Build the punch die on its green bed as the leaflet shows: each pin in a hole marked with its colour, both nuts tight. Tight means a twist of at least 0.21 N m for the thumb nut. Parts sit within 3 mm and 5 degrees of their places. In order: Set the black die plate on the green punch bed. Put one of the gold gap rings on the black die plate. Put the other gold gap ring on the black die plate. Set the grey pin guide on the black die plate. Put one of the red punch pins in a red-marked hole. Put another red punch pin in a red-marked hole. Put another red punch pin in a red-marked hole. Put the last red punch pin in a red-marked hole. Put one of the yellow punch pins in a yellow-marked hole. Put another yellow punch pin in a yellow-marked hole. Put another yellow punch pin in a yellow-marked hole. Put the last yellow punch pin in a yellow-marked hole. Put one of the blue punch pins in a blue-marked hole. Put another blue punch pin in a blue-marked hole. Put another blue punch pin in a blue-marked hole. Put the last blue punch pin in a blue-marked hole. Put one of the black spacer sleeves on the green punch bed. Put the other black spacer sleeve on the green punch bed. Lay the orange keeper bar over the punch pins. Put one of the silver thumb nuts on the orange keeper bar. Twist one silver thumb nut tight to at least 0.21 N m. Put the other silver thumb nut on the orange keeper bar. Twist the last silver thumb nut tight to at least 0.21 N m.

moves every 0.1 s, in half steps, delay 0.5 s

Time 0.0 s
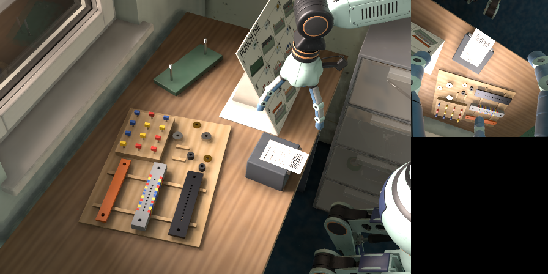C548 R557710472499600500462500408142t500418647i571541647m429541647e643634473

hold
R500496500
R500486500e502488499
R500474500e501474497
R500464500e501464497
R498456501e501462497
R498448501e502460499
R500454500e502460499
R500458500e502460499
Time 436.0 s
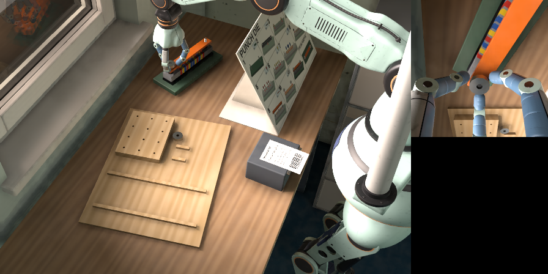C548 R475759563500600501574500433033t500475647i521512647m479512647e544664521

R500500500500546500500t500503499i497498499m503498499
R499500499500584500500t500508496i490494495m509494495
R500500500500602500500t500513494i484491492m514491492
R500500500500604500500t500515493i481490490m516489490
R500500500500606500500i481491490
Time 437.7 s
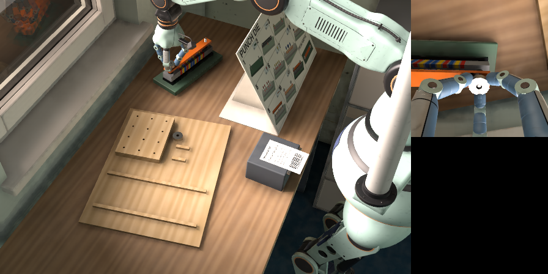C548 R475759563500600500404500472023t500480647i517510646m484510646e544664521

R499500499500604500500i484491491
R500498500500604500500
R500498500500604500500
R500500500500604500500
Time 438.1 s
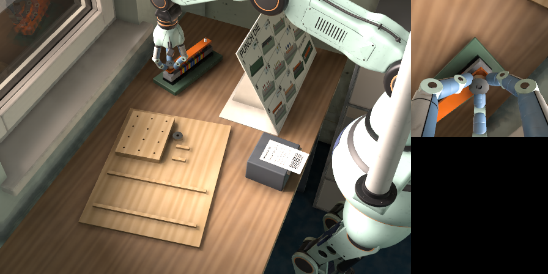C548 R475759563500600500412500547023t500481646i517510646m483510646e544664521

R500500500500604500500
R499498499501606499500
R499498499501604499500
R500500500501604501500
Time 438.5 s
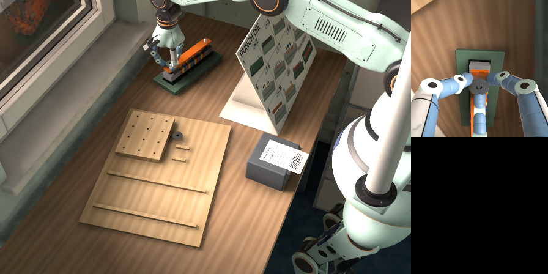C548 R475759563500600500471500596023t500481646i517510646m483510646e544665521

R500498500501604501500
R500498500500606500500
R500500500500606500500
R500500500501606499500
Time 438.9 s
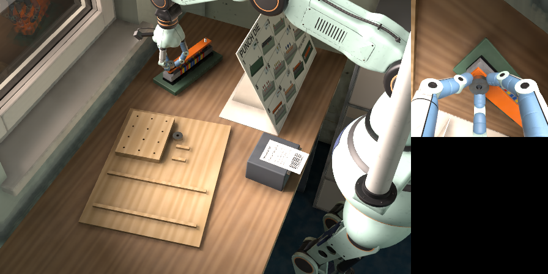C548 R475759564500600500548500588023t500481646i517510646m483510646e544665521

R500498500501598499500m515488491
R499500499500562500500
R499500499500522500500
R500498500
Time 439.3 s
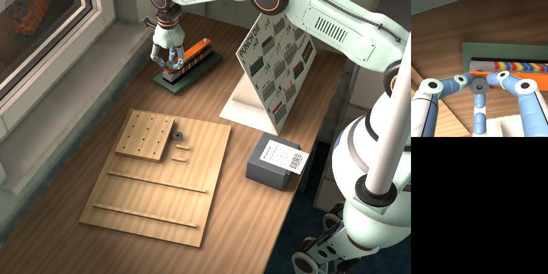C548 R475759564499600500596501530023t500481646i517510646m483511646e544664521

hold
Rt500510495i487492493m512490493
R500500500500498500500t500504498i496497498m504497498
R500500500500488500500t500499500i501501500m499501500
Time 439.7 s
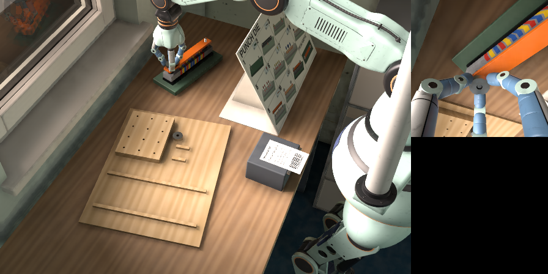C548 R475759564500600500595500468023t500481646i517510646m483510646e544664521

R500498500500454500500t500497500i503502500m497502500
R500500500500416500500t500496500i503502500m497502500
R500500500500400500500
R500500500499394501500i501500500
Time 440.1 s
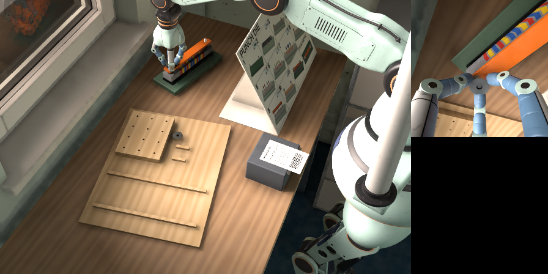C548 R475759564500600500593500464023t500481646i517510646m483510646e544664521

R500500500499394501500t500499500i501500500
R500500500500396500500t500499500m499500500
R500500500500396500500
R500500500500396500500
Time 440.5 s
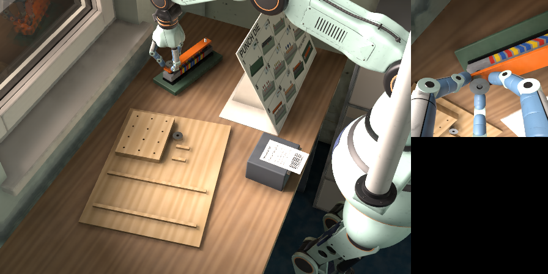C548 R475759564500600501600500506030t500477646i520512646m480512646e544664521

R500500500500396500500
R500500500500394500500
R500500500500396500500
R500500500499396499500
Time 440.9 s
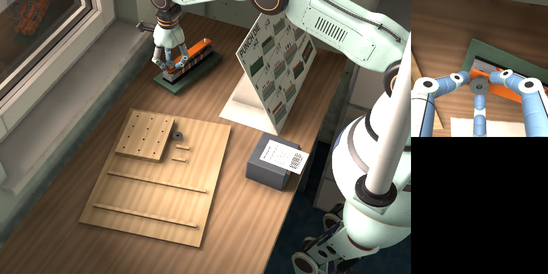C548 R475759564499600500566500575033t500476646i521512646m479513646e544664521

R500500500499394499500
R500500500500396500500
R500500500499398501500
R501500499499394501500
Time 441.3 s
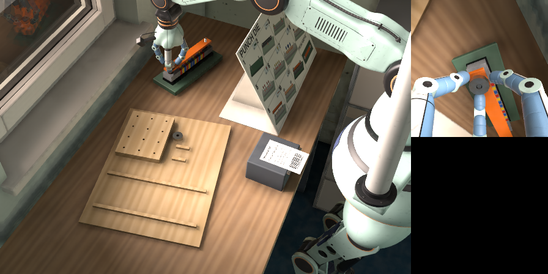C548 R475759564499600501493499600033t500475646i521513646m479513646e544664521

R500500500500394500500
R500500500500396500500
R500500500500394500500
R500500500500394500500
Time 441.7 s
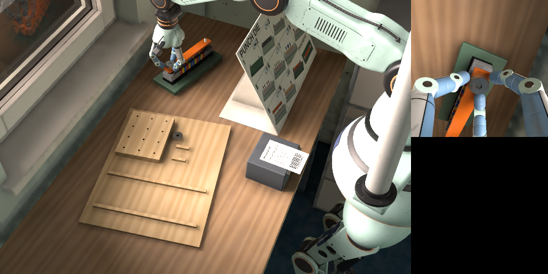C548 R475759564500600500425500566033t500475646i521513646m479513646e544664521

R500500500500394500500
R500500500500394500500
R500500500500396500500
R500500500500396500500
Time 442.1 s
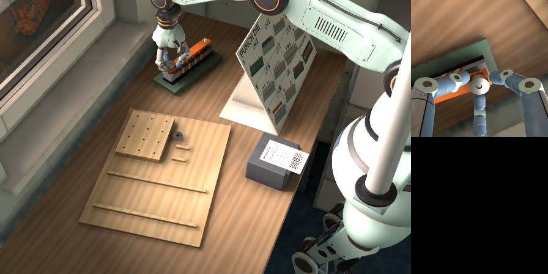C548 R475759563500600500400500494033t500475646i521513646m479513646e544664521

R500500500500396500500
R500500500500396500500
R500500500500394500500
R500500500499394501500
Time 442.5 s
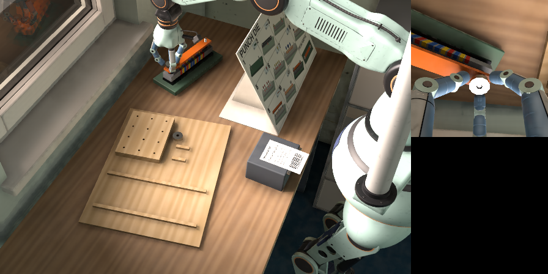C548 R475759563500600500435500424033t500475646i521513646m479513646e544664521

R500500500499394501500
R500500500500402500500
R500500500500438500500
hold
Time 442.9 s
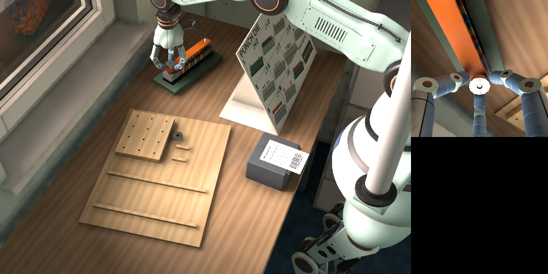C548 R475759563500600500507500400033t500475646i521513646m479513646e544664521

hold
hold
R500500500500502500500t500505500i496498500m504498500
R500500500500504500500
